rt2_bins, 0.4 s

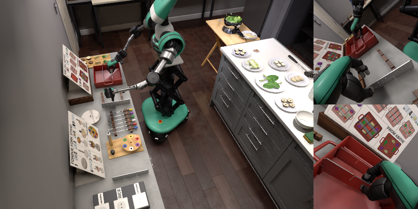R 491 -94 67, 13 0 -99, 99 -10 13, 0, tips 15 41 123, 24 52 124, 6 53 125, -10 43 56, -22 42 51. L 531 298 123, -1 -12 -99, 5 99 -12, 32, tips 15 -23 125, 23 -70 125, 6 -70 125, -10 -40 66, -22 -39 60. Base. Camera 539 1614 1435, -18 -65 -74, -96 27 0

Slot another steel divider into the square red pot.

0 128 128 111 128 128 128 254 128 128 128 128 128 128 128 128 128 128 128 128 128 128 128 128 128 128 128 128 128 172 128 128 128 128 128 128 128 128 128 128 128 128 128 128 128 128 128 128
